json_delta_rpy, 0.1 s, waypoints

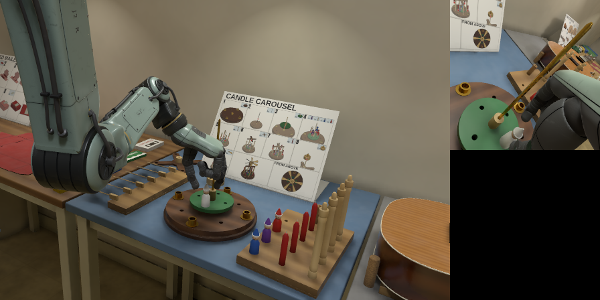R 545 31 120, 4 -6 -100, 48 -88 7, 20, tips 20 29 149, 20 84 150, 8 52 87, -14 48 78. Base. Camera -221 -413 527, 84 43 -34, 48 -87 7

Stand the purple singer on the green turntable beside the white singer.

{"arm": {"position": {"x": -1.3, "y": -3.0, "z": 12.3}, "rotation": {"roll": 0.1, "pitch": 0.4, "yaw": 0.2}, "thumb": {"thumb_x": -0.3, "thumb_y": -0.2, "thumb_z": 0.0}, "index": {"index_x": -0.1, "index_y": -0.2, "index_z": -0.1}, "middle": {"middle_x": -0.1, "middle_y": 0.6, "middle_z": 1.3}, "ring": {"ring_x": 0.0, "ring_y": 0.8, "ring_z": 1.7}}, "base": {"forward": -0.6, "left": 0.0, "turn_left": 0.0}}
